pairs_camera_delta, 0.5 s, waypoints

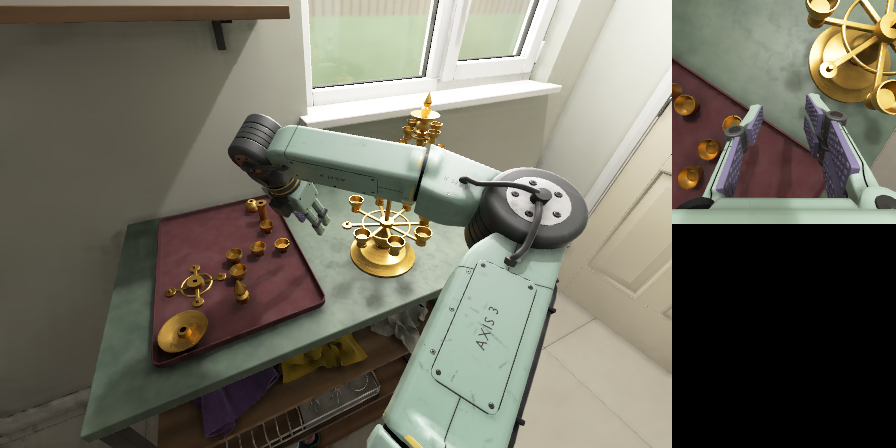R -57 -10 636, 25 45 86, 85 32 -41, 47. Base. Camera 521, 0 -79 -62

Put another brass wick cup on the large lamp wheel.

position x=-86 y=+35 z=+71 rotation rx=+0.5 ry=+3.7 rz=+2.6 | base forward=+0 left=+0 turn_left=+0.0
